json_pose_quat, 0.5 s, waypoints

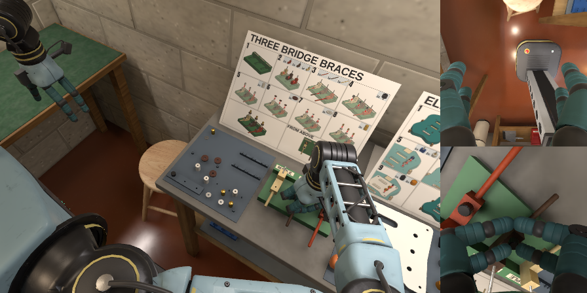R 465 -388 891, 0 0 -100, -68 74 0, 0, tips 19 -7 110, 19 7 109, -19 10 110, -19 -10 110. L 318 250 1047, 0 0 -100, 0 -100 0, 112, tips 19 66 131, 19 -66 131, -19 -66 131, -19 66 131. Base. Camera 93 -344 1553, 51 29 -81, 52 -86 2
{"right": {"position": [0.465, -0.388, 0.891], "rotation": [0.002, 0.363, -0.932, -0.001], "gripper": 0.000, "thumb": [0.019, -0.007, 0.110], "index": [0.019, 0.007, 0.109], "middle": [-0.019, 0.010, 0.110], "ring": [-0.019, -0.010, 0.110]}, "left": {"position": [0.318, 0.250, 1.047], "rotation": [0.000, 1.000, 0.000, -0.001], "gripper": 0.112, "thumb": [0.019, 0.066, 0.131], "index": [0.019, -0.066, 0.131], "middle": [-0.019, -0.066, 0.131], "ring": [-0.019, 0.066, 0.131]}, "base": [0.000, 0.000, 0.000]}

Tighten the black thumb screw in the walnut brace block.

{"right": {"position": [0.460, -0.372, 0.890], "rotation": [0.002, -0.096, -0.995, 0.002], "thumb": [0.019, -0.006, 0.108], "index": [0.019, 0.004, 0.106], "middle": [-0.019, 0.005, 0.106], "ring": [-0.019, -0.005, 0.106]}, "left": {"rotation": [0.000, 1.000, 0.000, 0.000]}}
